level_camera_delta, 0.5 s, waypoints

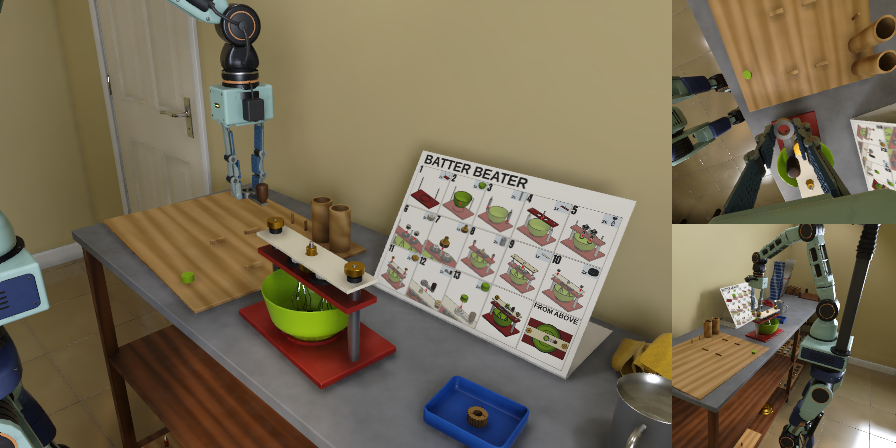R -166 320 945, -1 100 1, 79 0 61, 32. Base. Camera 559, 0 39 92, 100 0 0

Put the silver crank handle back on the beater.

R630485362500500500468 B500500500
